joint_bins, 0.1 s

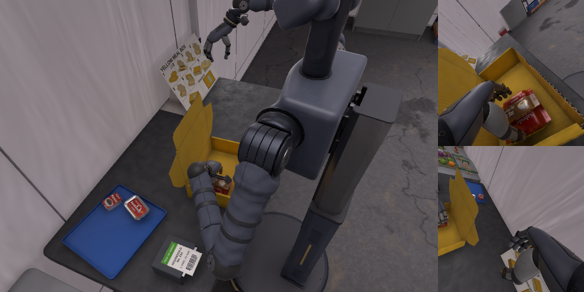R joints 128 67 -124 110 -69 52 172, 501 -260 1151, -5 2 -100, 72 70 -2, 45, tips 15 17 124, 21 77 125, 4 77 125, -12 77 121, -28 79 109. L joints -2 34 -35 118 49 -62 -39, 317 82 812, 0 -4 -100, -22 98 -4, 86, tips 15 4 125, 21 -97 126, 4 -97 126, -13 -97 121, -27 -95 107. Torso joints 779. Base. Camera -77 636 1759, 38 -56 -73, -85 -53 -3

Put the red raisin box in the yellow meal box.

128 128 128 128 128 128 128 118 128 128 128 128 128 128 128 128 128 128 128 128 128 128 128 129 130 130 134 129 123 133 227 128 128 128 128 128 128 128 128 128 128 128 128 128 128 128 128 128 128 128
